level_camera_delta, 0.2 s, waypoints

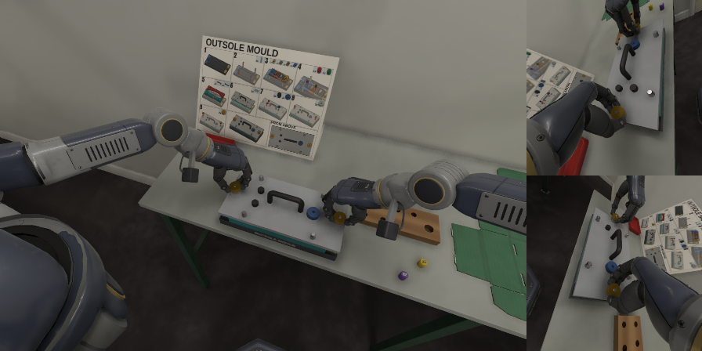R 178 530 309, 0 100 -1, -78 0 63, 19, tips 10 30 123, 24 61 124, 7 67 125, -10 42 56, -22 42 51. L -75 529 408, 0 100 1, -96 0 -29, 19, tips 22 -30 124, 23 -67 125, 5 -61 124, -10 -42 56, -22 -42 51. Base. Camera 605, 0 77 64, 100 0 0

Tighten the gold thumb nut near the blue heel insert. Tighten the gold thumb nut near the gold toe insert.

R503500505501520500485t510526491i498494498m499485494r500501499l500500500 L502500496499521500485t492474490i498517494m501510495r500500500l501501500 B500500500
